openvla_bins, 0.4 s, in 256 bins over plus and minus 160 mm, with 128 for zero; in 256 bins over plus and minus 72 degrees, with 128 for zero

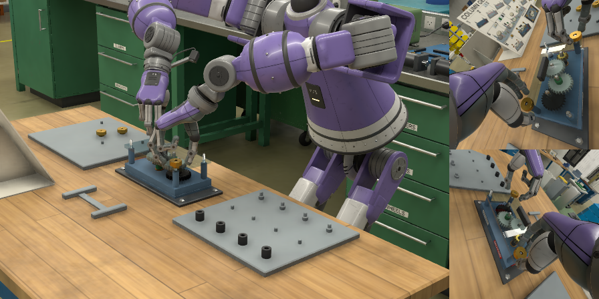R -159 -46 1766, -1 94 35, -19 34 -92, 20, tips 13 29 124, 24 66 125, 6 62 125, -10 43 56. L -103 18 1592, -1 94 34, 98 7 -17, 37, tips 16 -21 124, 24 -73 125, 6 -72 125, -10 -40 66. Base. Camera 662, 1 -94 -34

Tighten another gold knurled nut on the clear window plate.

128 128 128 128 128 128 102 129 121 128 128 133 128 129 139 128 128 128 132 128 128 128 128 128 128 98 128 128 128 128 128 128 128 128 128 128 128 128 128 128 128
